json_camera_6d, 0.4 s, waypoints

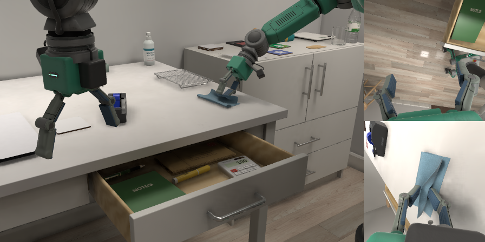R 137 -92 1282, -56 82 -14, 56 50 66, 20. L -151 29 573, 0 93 37, 53 -31 79, 116. Base. Camera 524, 0 -93 -37
{"right": {"position": [0.137, -0.092, 1.282], "rotation": [-0.606, -0.291, 0.740, 0.563, 0.500, 0.658], "gripper": 0.020}, "left": {"position": [-0.151, 0.029, 0.573], "rotation": [-0.847, -0.191, 0.497, 0.532, -0.312, 0.787], "gripper": 0.116}, "base": [0.000, 0.000, 0.000]}

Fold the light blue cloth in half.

{"right": {"position": [0.140, -0.095, 1.282], "rotation": [-0.606, -0.292, 0.740, 0.562, 0.501, 0.658], "gripper": 0.020}, "left": {"position": [-0.151, 0.028, 0.573], "rotation": [-0.847, -0.191, 0.497, 0.532, -0.312, 0.787], "gripper": 0.116}, "base": [0.000, 0.000, 0.000]}
